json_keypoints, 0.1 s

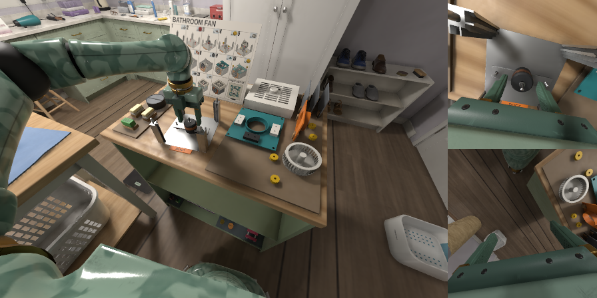R 418 -359 1114, 0 0 -100, 50 87 0, 110. L 561 242 913, 0 0 -100, -1 -100 0, 60. Base. Head 14 51. Camera 185 19 1264, 61 16 -78, 25 -97 0
{"right": {"points": [418.3, -358.6, 1233.6, 386.0, -415.3, 1113.7, 450.8, -302.6, 1113.5]}, "left": {"points": [561.0, 241.6, 1032.9, 561.1, 201.5, 912.9, 561.7, 281.8, 913.0]}, "base": [0.0, 0.0, 0.000], "head": [0.249, 0.887]}

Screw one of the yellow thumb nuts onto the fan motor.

{"right": {"points": [418.2, -358.9, 1233.6, 385.9, -415.5, 1113.7, 450.7, -302.9, 1113.5]}, "left": {"points": [561.7, 241.3, 1065.5, 561.4, 201.4, 945.4, 562.2, 281.8, 945.6]}}
